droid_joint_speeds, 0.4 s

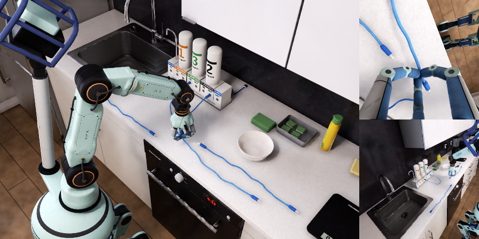R joints 10 2 109 2 58 -141, 393 -66 963, 0 0 -100, -65 76 0, 1, tips 0 -7 133, 8 6 134, -8 2 133. Torso joints 160. Base. Camera -201 -886 2080, 41 58 -71, 81 -58 0

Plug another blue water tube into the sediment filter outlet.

[-0.41, -0.10, -0.03, -0.09, 0.11, 0.69, 1.00, 0.000, 0.000, 0.000, 0.000, 0.000, 0.000, 0.000, 0.000, 0.000, 0.000, 0.000, 0.000, 0.000]
